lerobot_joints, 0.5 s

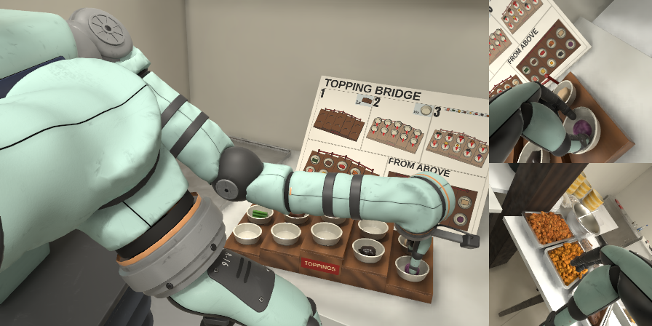R joints 80 83 -64 141 -143 94 -127, 390 -211 284, 0 0 -100, 100 0 0, 81, tips 13 -10 103, 18 89 104, 3 89 105. L joints 49 6 -2 54 14 -119 128, 587 277 47, 0 0 -100, -16 -99 0, 14, tips 12 -20 104, 13 -57 105, 5 -37 60. Torso joints 325. Base. Camera 420 -430 557, -18 89 -43, 98 19 0
{"right_j1.pos": 79.5, "right_j2.pos": 83.4, "right_j3.pos": -64.3, "right_j4.pos": 141.3, "right_j5.pos": -143.0, "right_j6.pos": 93.7, "right_j7.pos": -127.0, "right_grip.pos": 100, "right_thumb_x.pos": 12.6, "right_thumb_y.pos": -10.3, "right_thumb_z.pos": 103.3, "right_index_x.pos": 17.8, "right_index_y.pos": 89.0, "right_index_z.pos": 104.3, "right_middle_x.pos": 3.4, "right_middle_y.pos": 89.5, "right_middle_z.pos": 105.3, "left_j1.pos": 48.8, "left_j2.pos": 6.4, "left_j3.pos": -1.5, "left_j4.pos": 53.7, "left_j5.pos": 13.8, "left_j6.pos": -119.4, "left_j7.pos": 127.8, "left_grip.pos": 18, "left_thumb_x.pos": 12.4, "left_thumb_y.pos": -19.9, "left_thumb_z.pos": 104.1, "left_index_x.pos": 12.7, "left_index_y.pos": -57.2, "left_index_z.pos": 105.3, "left_middle_x.pos": 5.2, "left_middle_y.pos": -36.5, "left_middle_z.pos": 59.5, "t1.pos": 325.4, "forward.pos": 0.0, "left.pos": 0.0, "turn_left.pos": 0.0}

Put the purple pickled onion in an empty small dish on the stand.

{"right_j1.pos": 79.5, "right_j2.pos": 83.4, "right_j3.pos": -64.3, "right_j4.pos": 141.3, "right_j5.pos": -143.0, "right_j6.pos": 93.7, "right_j7.pos": -127.0, "right_grip.pos": 100, "right_thumb_x.pos": 12.6, "right_thumb_y.pos": -10.3, "right_thumb_z.pos": 103.3, "right_index_x.pos": 17.8, "right_index_y.pos": 89.0, "right_index_z.pos": 104.3, "right_middle_x.pos": 3.4, "right_middle_y.pos": 89.5, "right_middle_z.pos": 105.3, "left_j1.pos": 49.1, "left_j2.pos": 5.8, "left_j3.pos": 0.3, "left_j4.pos": 56.6, "left_j5.pos": 14.0, "left_j6.pos": -122.9, "left_j7.pos": 127.3, "left_grip.pos": 19, "left_thumb_x.pos": 12.6, "left_thumb_y.pos": -19.5, "left_thumb_z.pos": 104.1, "left_index_x.pos": 12.6, "left_index_y.pos": -58.2, "left_index_z.pos": 105.4, "left_middle_x.pos": 5.2, "left_middle_y.pos": -36.5, "left_middle_z.pos": 61.1, "t1.pos": 325.4, "forward.pos": 0.0, "left.pos": 0.0, "turn_left.pos": 0.0}
